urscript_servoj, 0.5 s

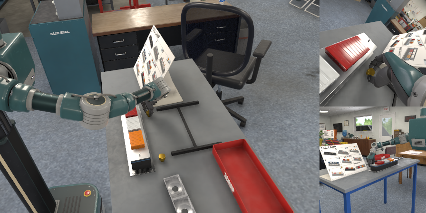R joints 74 10 -93 55 118 -65 -79, 563 94 29, 0 0 -100, -38 92 0, 20, tips 15 30 124, 24 65 125, 5 65 124, -10 43 56, -22 42 51. Torso joints 733. Base. Camera 569 -887 828, 4 78 -62, 99 -9 -5
servoj([1.2991, 0.1814, -1.6185, 0.9630, 2.0526, -1.1397, -1.3720])
rq_move(201)
set_thumb([0.015, 0.030, 0.124])
set_index([0.024, 0.065, 0.125])
set_middle([0.005, 0.065, 0.124])
set_ring([-0.010, 0.043, 0.056])
set_little([-0.022, 0.042, 0.051])
set_torso([0.733])
set_base([0.000, 0.000, 0.0000])

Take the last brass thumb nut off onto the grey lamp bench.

servoj([1.2983, 0.1809, -1.6189, 0.9621, 2.0522, -1.1393, -1.3728])
rq_move(157)
set_thumb([0.015, 0.018, 0.124])
set_index([0.024, 0.076, 0.125])
set_middle([0.005, 0.076, 0.124])
set_ring([-0.010, 0.042, 0.058])
set_little([-0.021, 0.040, 0.053])
